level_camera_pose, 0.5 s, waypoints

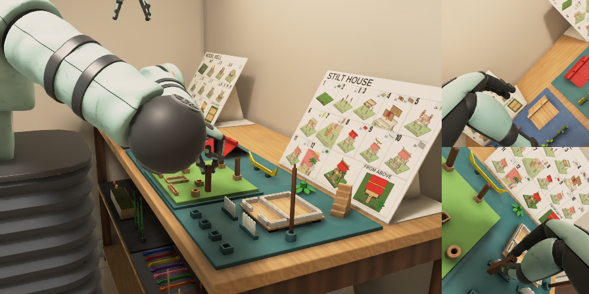R -24 282 807, 1 100 1, 91 -1 41, 0, tips 13 31 104, 13 49 106, 6 38 53. L -270 -22 1324, 0 100 0, -91 -1 -41, 81, tips 13 10 103, 18 -89 104, 3 -90 105. Base. Camera 388, 0 28 96, 100 0 0
R494571452501600501591499541000t500500500i500500500m500500500 L432494581500600500409499459081t500500500i500500500m500500500 B500500500

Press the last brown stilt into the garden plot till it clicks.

R490570471502600502592497540000t501508497i501491497
